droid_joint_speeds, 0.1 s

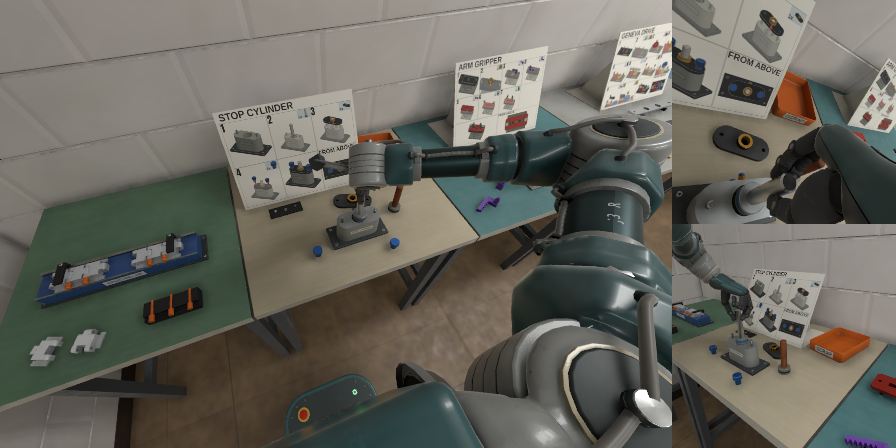R joints 86 61 -103 119 42 -82 101, 510 -243 170, 0 0 -100, 83 -56 0, 11, tips 15 32 124, 24 60 125, 6 57 124, -10 42 56, -22 42 51. Torso joints 811. Base. Head -20 55. Camera 118 -27 672, 54 -20 -82, -34 -94 0

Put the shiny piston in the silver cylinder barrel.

[0.00, 0.02, 0.00, 0.01, 0.00, 0.01, -0.01, 1.00, 0.000, 0.000, 0.000, 0.000, 0.000, 0.000, 0.000, 0.000, 0.000, 0.000, 0.000, 0.000, 0.000, 0.000, 0.000, -0.001, 0.000, 0.000, 0.00, 0.00, 0.00]
